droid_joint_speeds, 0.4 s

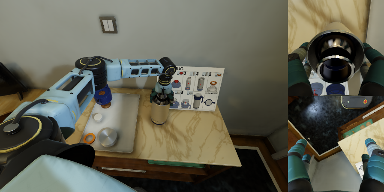R joints -8 115 22 124 118 -86 -50, 364 -304 418, 0 0 -100, 0 100 0, 112, tips 19 -66 131, 19 66 131, -19 66 131, -19 -66 131. L joints 77 37 -90 74 -98 79 150, 554 220 193, 0 0 -100, -38 93 0, 97, tips 19 56 131, 19 -58 132, -19 -58 133, -19 57 133. Torso joints 798. Base. Head 34 48. Camera 117 43 736, 55 38 -74, 56 -83 0

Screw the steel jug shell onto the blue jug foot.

[0.01, 0.00, 0.00, 0.00, 0.01, -0.01, 0.00, 0.00, 0.000, 0.000, 0.000, 0.000, 0.000, 0.000, 0.000, 0.000, 0.000, 0.000, 0.000, 0.000, 0.08, 0.01, -0.12, 0.03, 0.06, -0.06, -1.34, 0.26, 0.000, 0.000, 0.000, 0.000, 0.000, 0.000, 0.000, 0.000, 0.000, 0.000, 0.000, 0.000, -0.004, 0.000, 0.000, 0.000, 0.00, 0.00]
